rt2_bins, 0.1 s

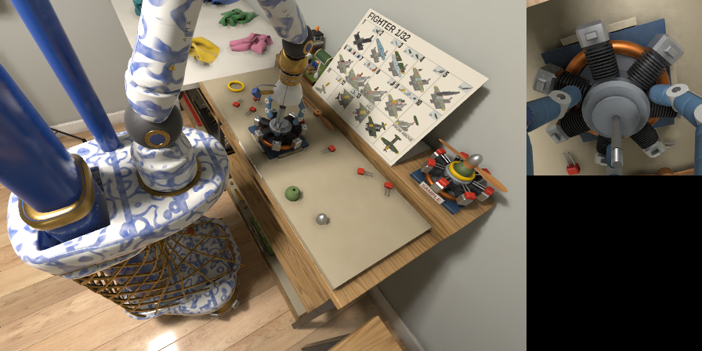R 420 38 928, 0 0 -100, 70 71 0, 76, tips 0 -45 146, 41 23 146, -41 24 146. Base. Camera 37 -445 1451, 35 49 -80, 88 -47 10

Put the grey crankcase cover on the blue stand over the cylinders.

0 127 128 133 128 128 128 139 128 130 128 125 126 128 133 125 127 128 128 128
